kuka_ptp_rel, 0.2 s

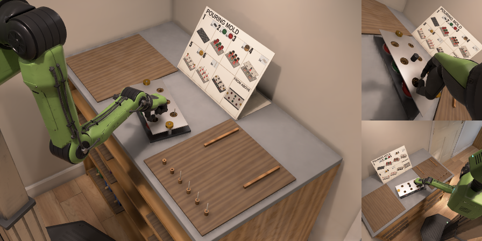R joints -7 6 95 -45 4, 469 -201 63, 12 -5 -99, 99 -3 12, 2, tips 17 33 106, 19 56 108, 6 43 71, -10 41 62. Torso joints 936. Base. Camera -436 -863 1120, 61 38 -69, 53 -85 1

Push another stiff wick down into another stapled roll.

GRIP(6.2)
SET_thumb({thumb_x 0.9, thumb_y 1.3, thumb_z -0.1})
SET_index({index_x 0.0, index_y 4.0, index_z -0.1})
SET_middle({middle_x 0.1, middle_y 0.1, middle_z 2.1})
SET_ring({ring_x 0.0, ring_y 0.0, ring_z 3.1})
